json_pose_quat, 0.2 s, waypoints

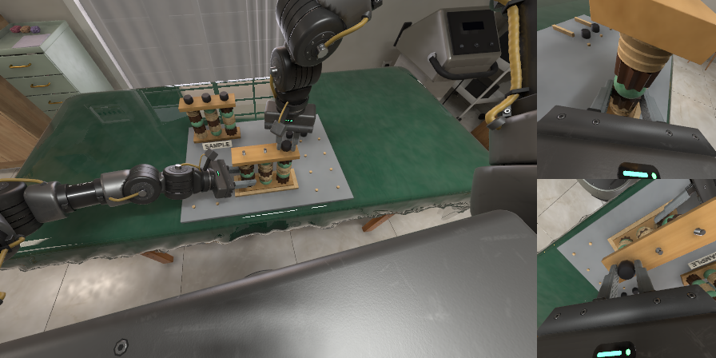R 459 -150 196, 0 0 -100, 36 93 0, 28. L 471 -39 68, 15 -90 -41, -99 -17 0, 45. Camera 117 -16 596, 52 -13 -84, -24 -97 0
{"right": {"position": [0.459, -0.150, 0.196], "rotation": [0.002, 0.183, 0.983, 0.000], "gripper": 0.028}, "left": {"position": [0.471, -0.039, 0.068], "rotation": [0.349, 0.643, -0.541, 0.414], "gripper": 0.045}}

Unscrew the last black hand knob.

{"right": {"position": [0.459, -0.150, 0.195], "rotation": [0.002, 0.069, 0.998, 0.001], "gripper": 0.021}, "left": {"position": [0.471, -0.039, 0.065], "rotation": [0.346, 0.645, -0.543, 0.411], "gripper": 0.035}}
